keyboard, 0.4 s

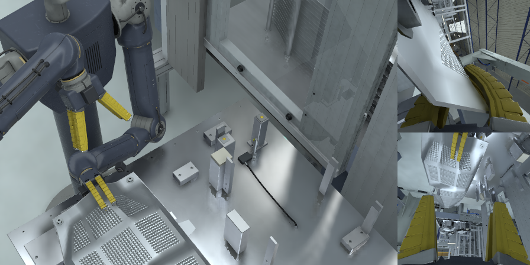R -203 1295 916, 37 85 -37, 71 0 70, 110. L -203 1557 848, 46 -37 -81, -30 -92 25, 3. Camera 1874, 2 81 58, 100 -3 0

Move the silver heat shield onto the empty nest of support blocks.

L> f17 w3 i1 x2
